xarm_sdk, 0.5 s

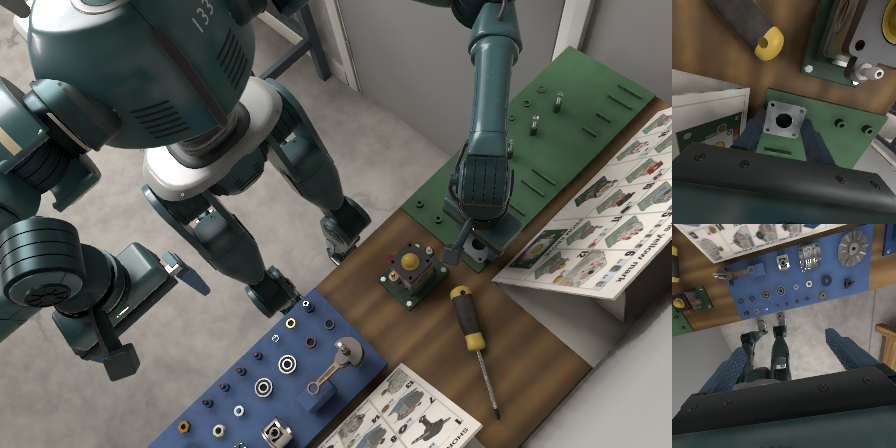R 348 -229 298, 0 0 -100, 0 -100 0, 110. L 484 180 31, 0 0 -100, -100 -1 0, 49. Base. Camera 692 -94 888, -42 14 -89, 66 72 -20
right.set_servo_cartesian([347.9, -229.4, 297.8, -179.9, 0.0, -0.1])
right.set_gripper_position(850)
left.set_servo_cartesian([483.8, 179.9, 30.7, 179.9, 0.0, -89.6])
left.set_gripper_position(377)
base.move(0.0, 0.0, 0.0)

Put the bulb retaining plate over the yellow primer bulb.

right.set_servo_cartesian([347.8, -229.4, 297.9, -179.9, 0.0, -0.1])
left.set_servo_cartesian([471.6, 150.6, 103.6, 179.9, 0.0, -89.6])
left.set_gripper_position(305)
base.move(-0.1, 0.1, 0.0)
